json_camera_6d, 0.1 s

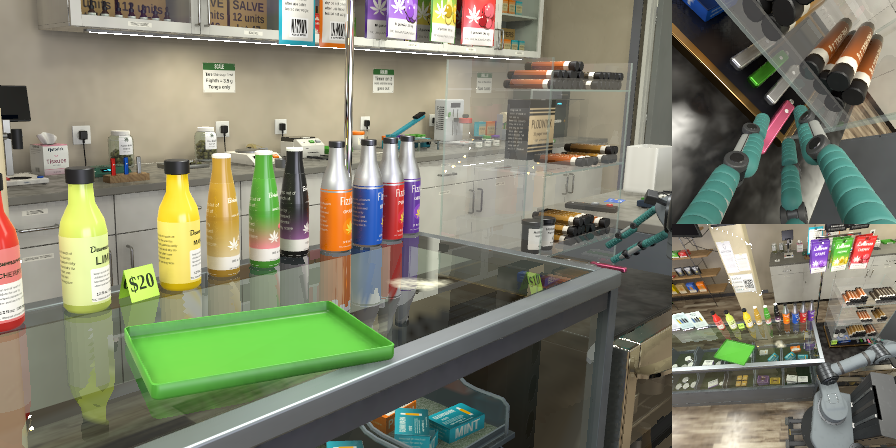R 659 66 1625, -57 52 64, -45 -85 29, 33. Base. Camera 442, 1 -98 -19
{"arm": {"position": [0.659, 0.066, 1.625], "rotation": [-0.689, 0.125, -0.714, -0.450, -0.846, 0.286], "gripper": 0.033}, "base": [0.000, 0.000, 0.000]}

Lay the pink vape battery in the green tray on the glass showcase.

{"arm": {"position": [0.659, 0.068, 1.627], "rotation": [-0.687, 0.125, -0.716, -0.449, -0.847, 0.284], "gripper": 0.033}, "base": [0.000, 0.000, 0.000]}
